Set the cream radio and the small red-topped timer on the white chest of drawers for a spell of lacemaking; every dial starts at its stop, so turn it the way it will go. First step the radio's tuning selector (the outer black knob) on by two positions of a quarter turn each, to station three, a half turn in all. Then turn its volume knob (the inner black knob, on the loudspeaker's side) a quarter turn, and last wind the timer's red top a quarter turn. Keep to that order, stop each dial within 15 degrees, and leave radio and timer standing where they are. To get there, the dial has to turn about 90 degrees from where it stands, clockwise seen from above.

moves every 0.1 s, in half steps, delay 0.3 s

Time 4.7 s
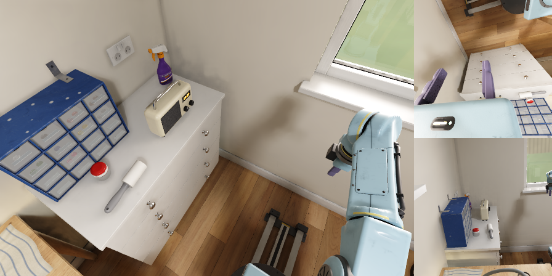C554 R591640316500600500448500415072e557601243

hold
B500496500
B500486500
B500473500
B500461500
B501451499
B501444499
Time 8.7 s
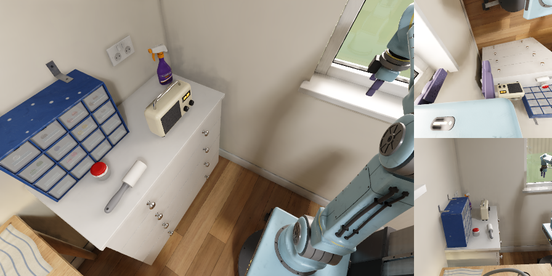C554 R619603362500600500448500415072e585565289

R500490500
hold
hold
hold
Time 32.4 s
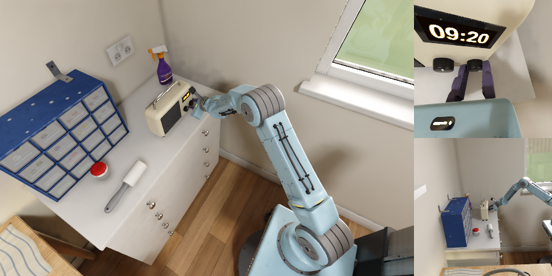C554 R480680436438543566545451575027e538602349

R501504502483500511500
R501506502480500511500e551510528
R501506502477500513500
R501506502474500516500
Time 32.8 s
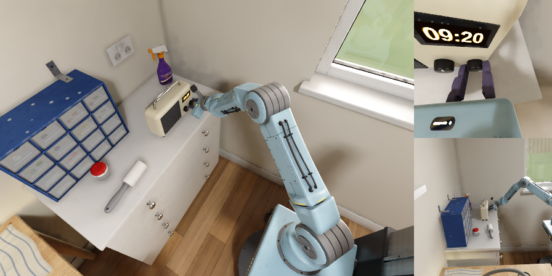C554 R480680437435546561547461579027e544602353

R500508500472500517500
R500508500474500516500
R500508500477500513500
R500508500480500511500
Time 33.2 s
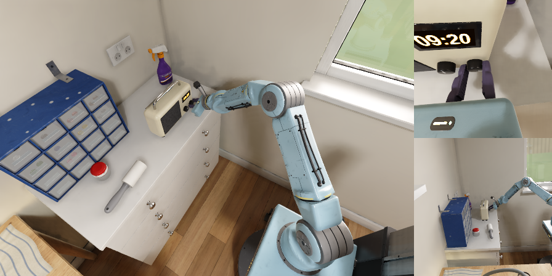C554 R480681437430549552550482585027e558606360

R500506500482500509500e551540528
R500506503482500509500
R500506503479502512500
R498506501477502513500
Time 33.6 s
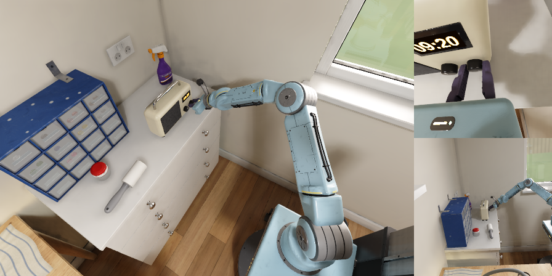C554 R480681437425549544551500586027e571615367

R501506502476502514500
R501506502473500514500
R501506502473500514500
R498506501473502514500
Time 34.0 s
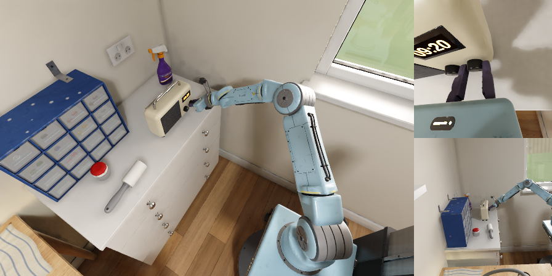C554 R480682436420548536550520584027e567614366

R500506503472502517500
R500506503472502517500
R500506503474502516500
R500504503473502514500
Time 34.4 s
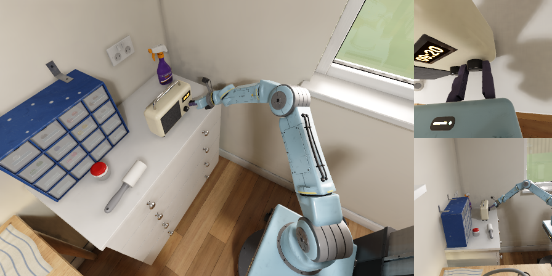C554 R480683436414545526546543578027e564616367

R498504501471502515500
R498506501472502517500
R500506503474502516500
R501506502474502516500
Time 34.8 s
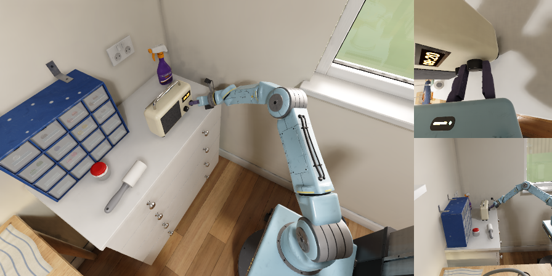C554 R480683436409539517539563567027e564621369

R501506502476502514500
R501504502479500512500
R501504502482500509500
R501504502485502507500
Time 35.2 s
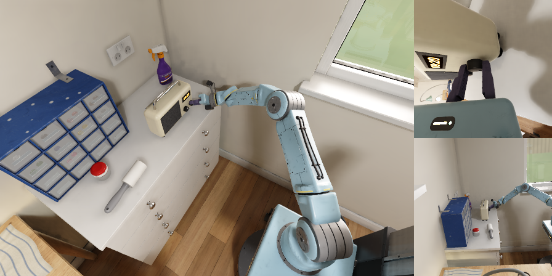C554 R480684435405530510531579553027e565625371

R501504502489502506500
hold
R502502503497500500500
hold
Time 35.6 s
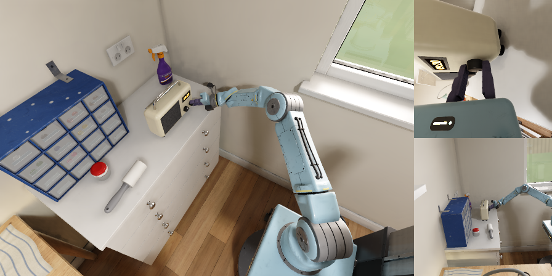C554 R479684435403525507525586544027e565628372

hold
R502502503500502500500
hold
hold
R500500500500500500500
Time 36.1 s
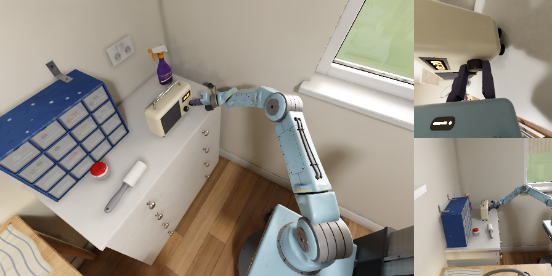C554 R479684435403525506525587543027e565629372

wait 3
R500500500500500500515
R500500500500500500508
hold
hold
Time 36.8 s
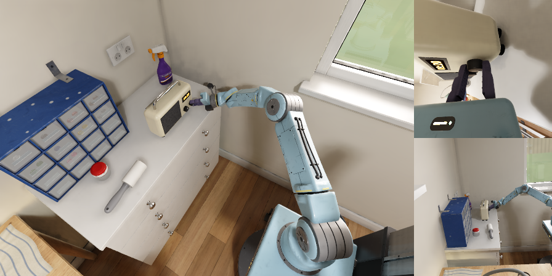C554 R479684435403525507525587543027e565628372

R501502502
R502506503
R504508502502502499500
R504504502506502495500
R506500501512500493500
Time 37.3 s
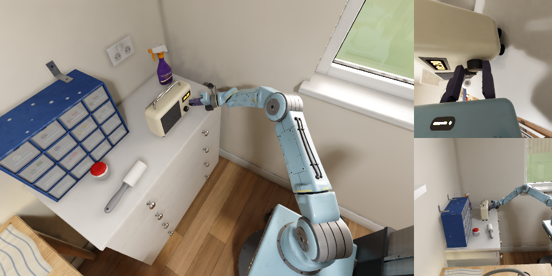C554 R480684435403525507525587543035e565629372

R508500497515500490500
R512498496517500489500
R512496496518500488500
R512498496520500487500
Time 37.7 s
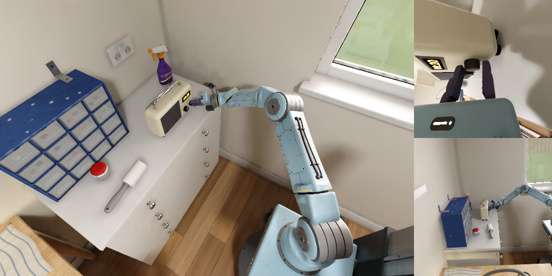C554 R481685435404528509529583549035e566627372

R512496496523500487500
R512496496524500486500
R508496494524500486500
R502496493523500484500
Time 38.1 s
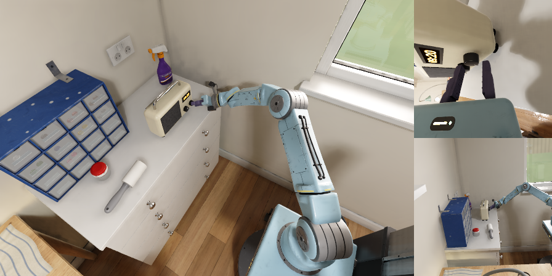C554 R483685434407535514536572560035e567621370

R499496493525500483500
R495496491526500484500
R494496489526500484500
R493496488526500484500
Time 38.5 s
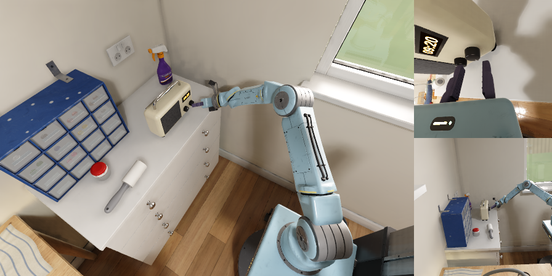C554 R485684433412542521543555572035e568615367

R493496488528500483500e512484493
R493494488528500483500
R493496488528500483500
R493496485528500483500e483476482
